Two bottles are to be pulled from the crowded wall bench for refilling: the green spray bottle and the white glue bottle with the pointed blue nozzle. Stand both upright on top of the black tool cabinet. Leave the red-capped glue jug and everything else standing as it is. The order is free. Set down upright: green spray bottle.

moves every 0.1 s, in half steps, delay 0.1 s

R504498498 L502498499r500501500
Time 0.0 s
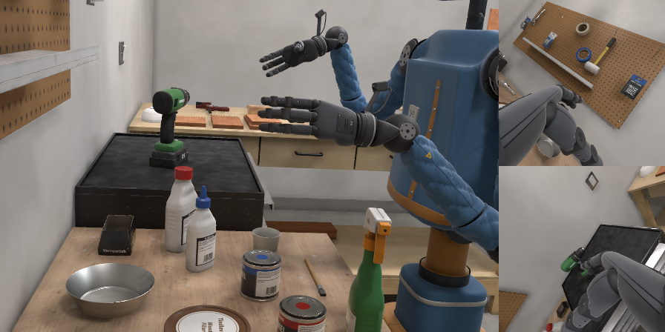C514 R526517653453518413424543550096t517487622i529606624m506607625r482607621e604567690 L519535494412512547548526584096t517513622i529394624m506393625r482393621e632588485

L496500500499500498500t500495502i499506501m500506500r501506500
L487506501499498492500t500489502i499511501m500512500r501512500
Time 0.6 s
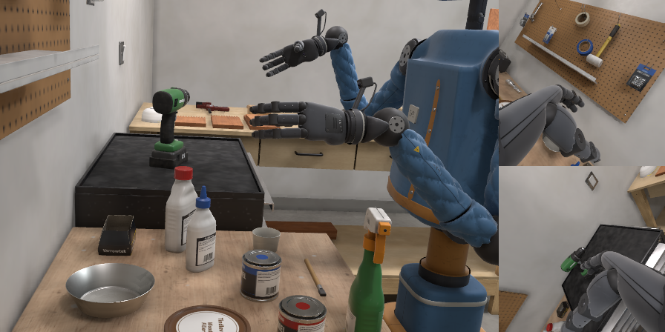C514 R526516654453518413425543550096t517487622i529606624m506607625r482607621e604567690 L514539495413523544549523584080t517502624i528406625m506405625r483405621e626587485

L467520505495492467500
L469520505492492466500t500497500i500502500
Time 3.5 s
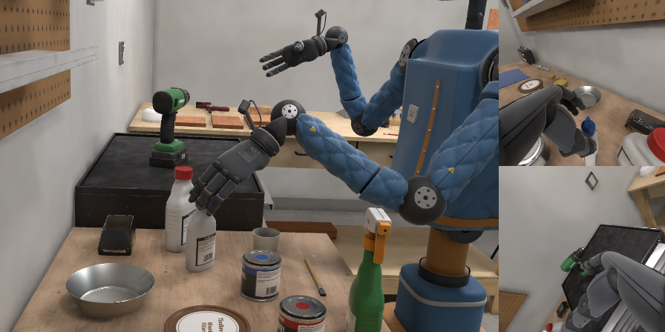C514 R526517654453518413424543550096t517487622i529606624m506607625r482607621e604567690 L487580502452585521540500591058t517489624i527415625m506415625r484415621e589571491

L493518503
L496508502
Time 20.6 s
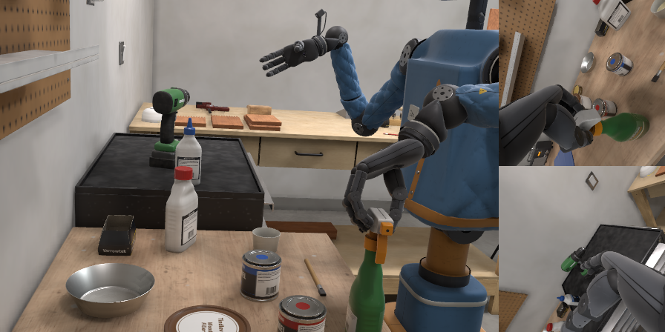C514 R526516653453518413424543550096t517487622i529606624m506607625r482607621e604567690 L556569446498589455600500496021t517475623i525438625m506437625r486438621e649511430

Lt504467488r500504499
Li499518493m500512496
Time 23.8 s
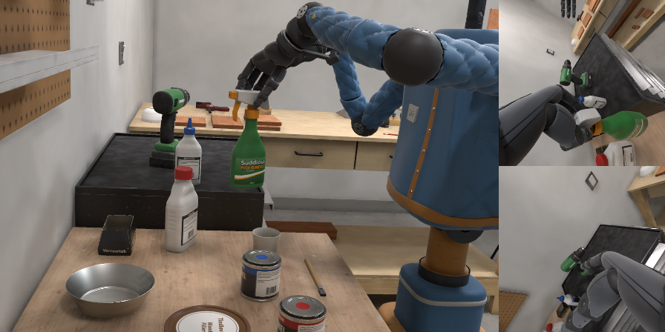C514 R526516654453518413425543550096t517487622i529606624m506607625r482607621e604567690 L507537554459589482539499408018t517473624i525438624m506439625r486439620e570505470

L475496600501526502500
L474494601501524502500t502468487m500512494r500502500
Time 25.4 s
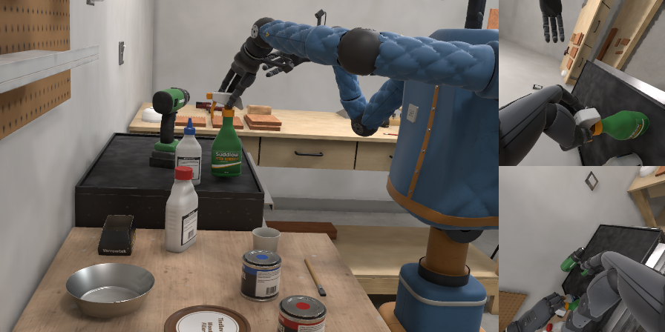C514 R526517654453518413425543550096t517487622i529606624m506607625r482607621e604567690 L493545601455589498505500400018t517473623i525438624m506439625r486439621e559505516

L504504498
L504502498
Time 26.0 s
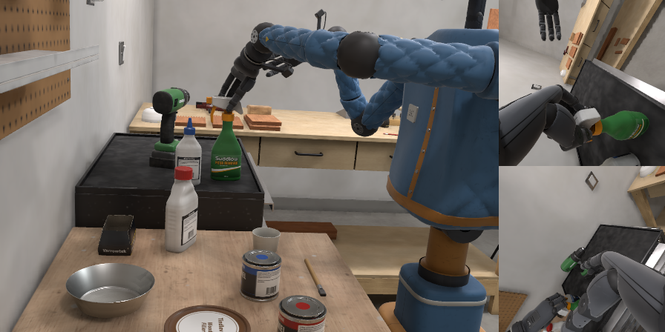C514 R526517654453518413424543550096t517487622i529606624m506607625r482607621e604567690 L493548601455589498505500400018t517473623i525438624m506439625r486439621e558507515

L506500498
L505504496
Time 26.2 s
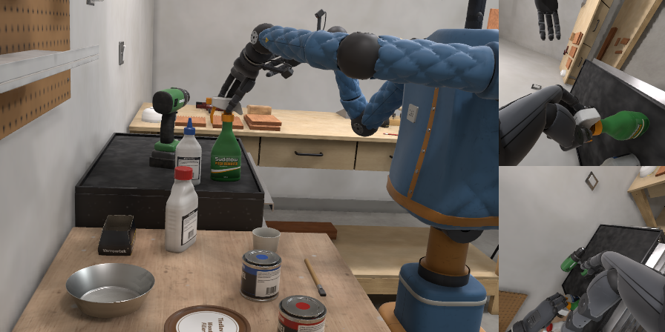C514 R526517654453518413424543550096t517487622i529606624m506607625r482607621e604567690 L493548601455589498505500400018t517473623i525438624m506439625r486439621e558507516

L503506497
L503494497
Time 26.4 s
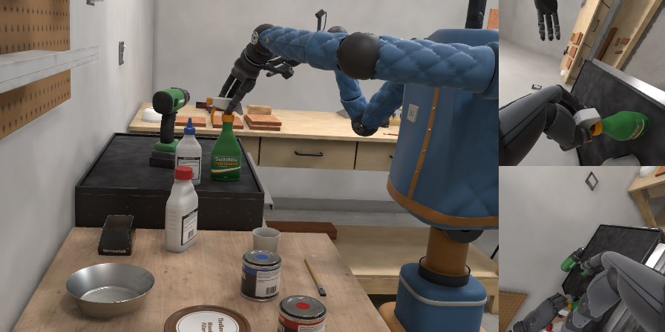C514 R526516654453518413424543550096t517487622i529606624m506607625r482607621e604567690 L493549601454589498505500400018t517473623i525438624m506439625r486439621e558507515

hold
hold
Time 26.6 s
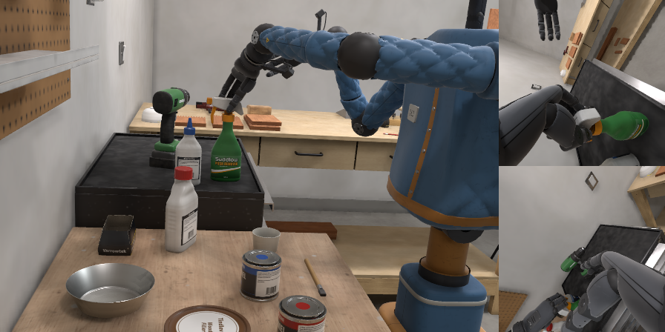C514 R526517654453518413425543550096t517487622i529606624m506607625r482607621e604567690 L493548601455589498505500400018t517473623i525438624m506439625r486439621e558507516

hold
hold
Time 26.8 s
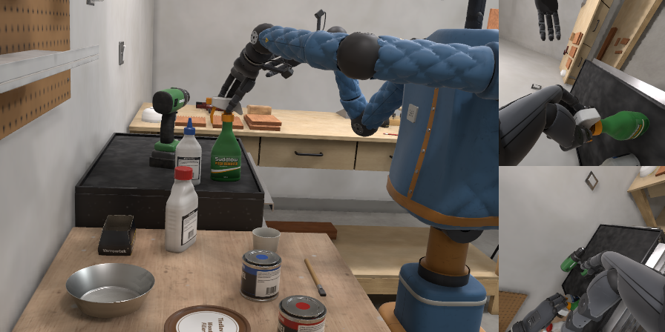C514 R526517654453518413425543550096t517487622i529606624m506607625r482607621e604567690 L493548601455589498505500400018t517473623i525438624m506439625r486439621e558507516

hold
L503498497t501483495i499509497m500506497r500502499
L503500497t499500500i500501500m500501500r500501500
Lt500501500i500499500m500499500r500499500
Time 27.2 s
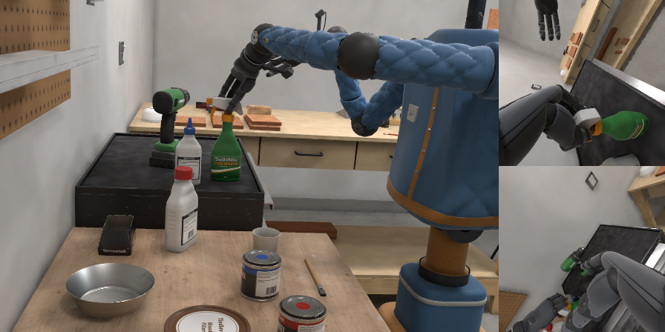C514 R526517654453518413424543550096t517487622i529606624m506607625r482607621e604567690 L493549601455589498505500400018t517473623i525438624m506439625r486439621e558507515

Lt500501500i500498500m500498500r500498500
Lt500501500i500498500m500497500r500497500
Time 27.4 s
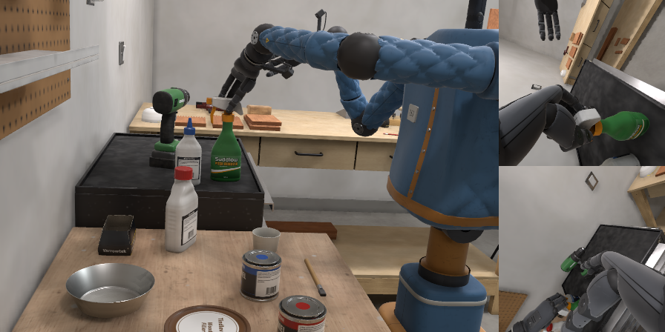C514 R526516654453518413424543550096t517487622i529606624m506607625r482607621e604567690 L493549601454589498505500400021t517475624i525437625m506438625r486439621e558508515

L503498497t500502500i500497500m500497500r500497500
L508488499t500507500i501491500m500490500r499490500
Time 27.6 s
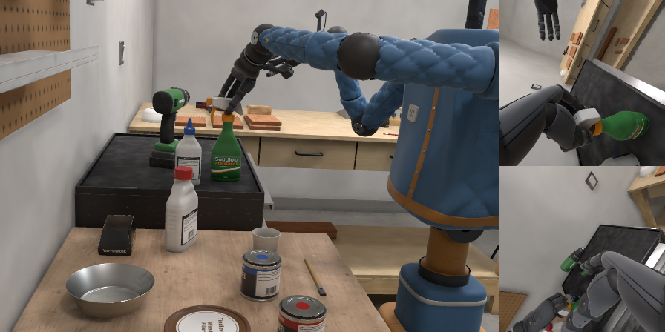C514 R526517654453518413424543550096t517487622i529606624m506607625r482607621e604567690 L493549601455589498505500400023t517475624i525436624m506436625r486437621e558508515

L514472498t500511500i502484500m500486500r499490500
L523456499t500514500i502482500m500483500r499485500
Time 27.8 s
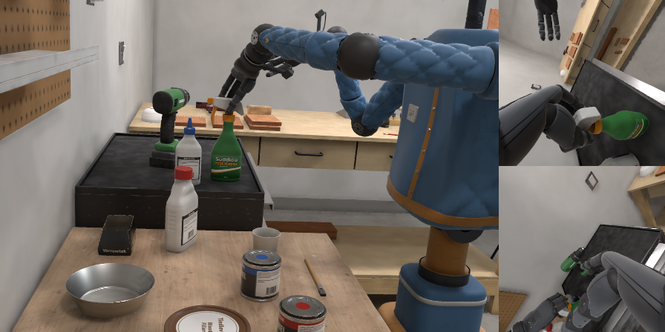C514 R526517654453518413425543550096t517487622i529606624m506607625r482607621e604567690 L493548601455589498505500400028t517477624i525433625m506433625r486434621e558507515

L532444497t500512500i501486500m500486500r499487500
L539432499i501493500r499488500
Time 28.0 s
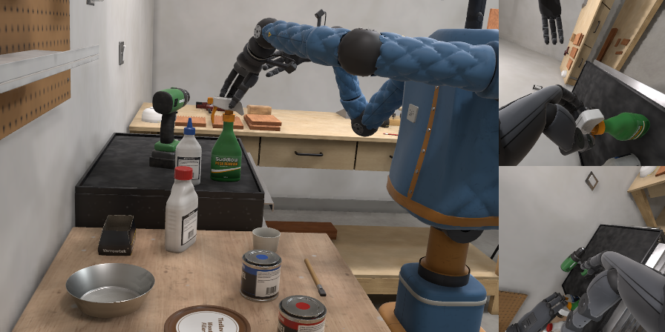C514 R526517654453518413424543550096t517487622i529606624m506607625r482607621e604567690 L495544601455589498505500400047t517485624i526421625m506422625r485426621e559505514

L541420500i500498500
L539422500e508450494
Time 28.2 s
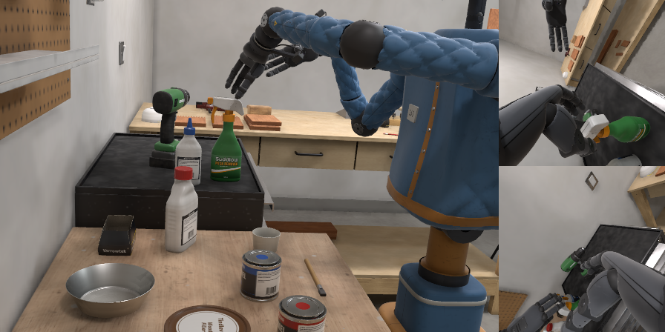C514 R526516654453518413424543550096t517487622i529606624m506607625r482607621e604567690 L499537601454589498505500400060t517492624i527414625m506415625r484417621e559501512

L537432499
L530448498
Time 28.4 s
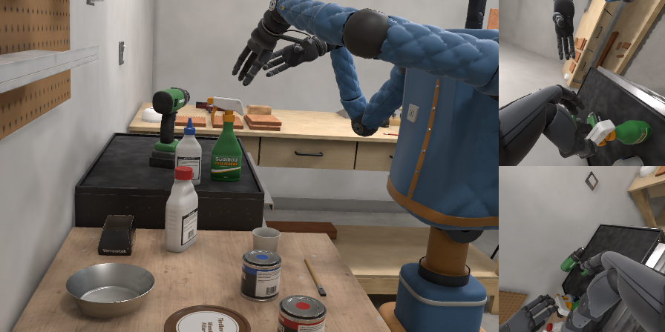C514 R526517654453518413424543550096t517487622i529606624m506607625r482607621e604567690 L503528601454589498505500400062t517493624i527414625m506414625r484414621e560495511

L521462498
L510480498
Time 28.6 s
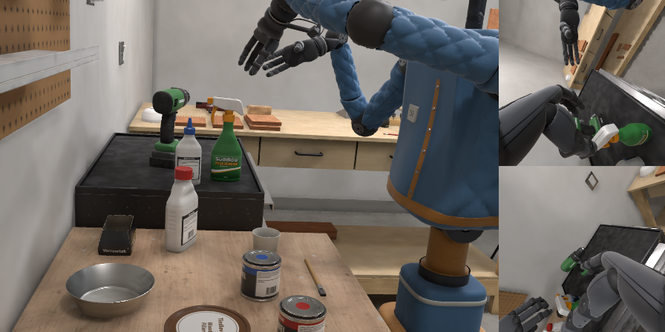C514 R526517654453518413424543550096t517487622i529606624m506607625r482607621e604567690 L506522601454589498505500400062t517493624i527414625m506414625r484414621e561491510

L506492498
hold
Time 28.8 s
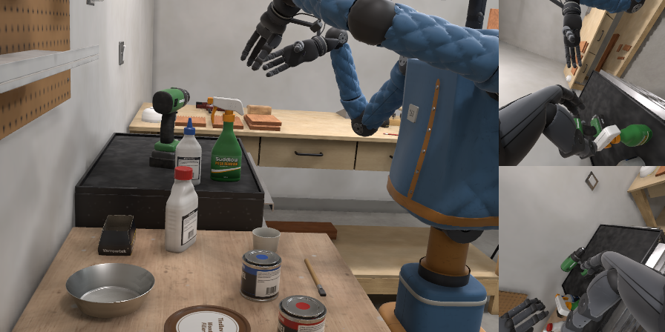C514 R526517654453518413424543550096t517487622i529606624m506607625r482607621e604567690 L507520601455589498505500400062t517493624i527414625m506414625r484414621e561490510

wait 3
L503498497
L504498494
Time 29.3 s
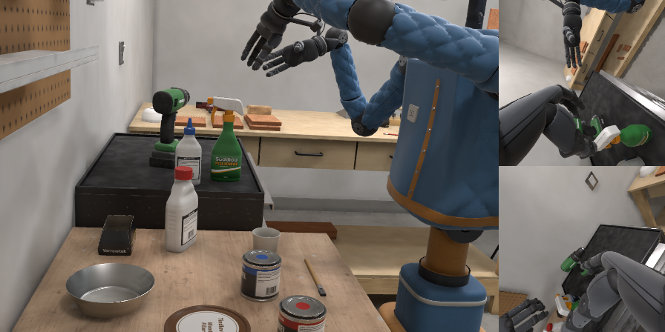C514 R526517654453518413424543550096t517487622i529606624m506607625r482607621e604567690 L507520601455589498505500400062t517493624i527414625m506414625r484414621e561490510

hold
hold
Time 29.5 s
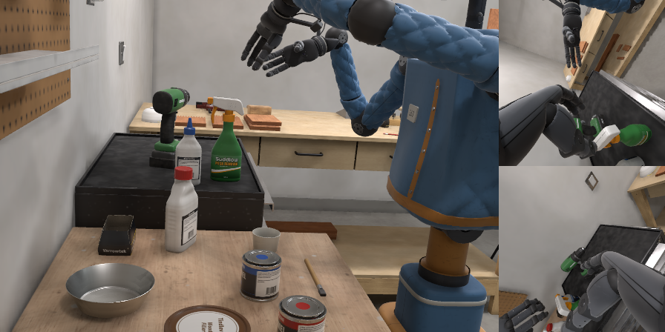C514 R526517654453518413424543550096t517487622i529606624m506607625r482607621e604567690 L508520601455589498505500400062t517493624i527414625m506414625r484414621e561490510

hold
hold
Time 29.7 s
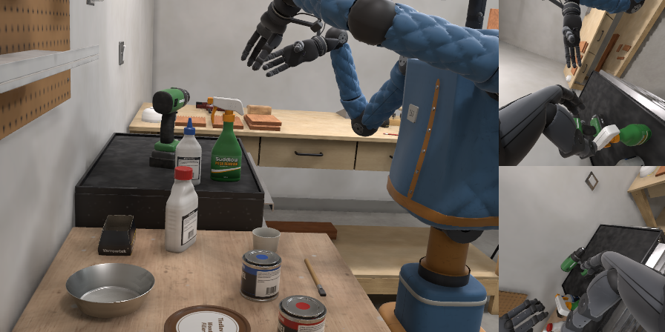C514 R526517654453518413424543550096t517487622i529606624m506607625r482607621e604567690 L508520601455589498505500400062t517493624i527414625m506414625r484414621e561490510

hold
hold
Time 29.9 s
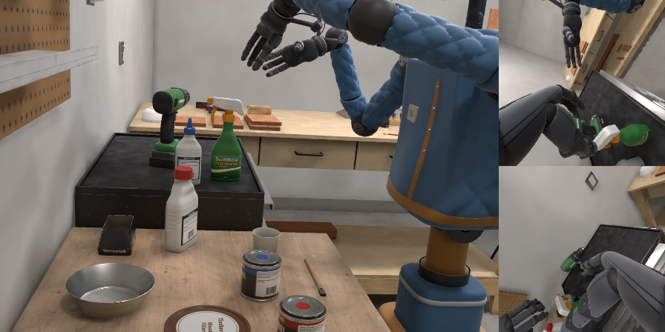C514 R526517654453518413424543550096t517487622i529606624m506607625r482607621e604567690 L508520601455589498505500400062t517493624i527414625m506414625r484414621e561490510

hold
hold
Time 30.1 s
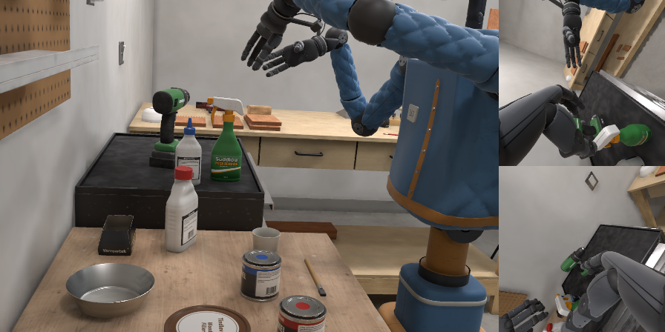C514 R526517654453518413424543550096t517487622i529606624m506607625r482607621e604567690 L508520601455589498505500400062t517493624i527414625m506414625r484414621e561490510

hold
hold
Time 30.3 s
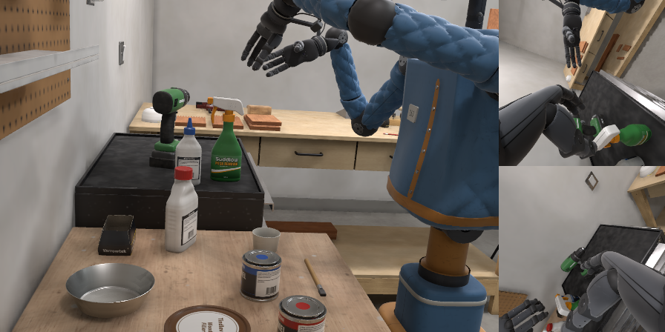C514 R526517654453518413424543550096t517487622i529606624m506607625r482607621e604567690 L508520601455589498505500400062t517493624i527414625m506414625r484414621e561490510

done
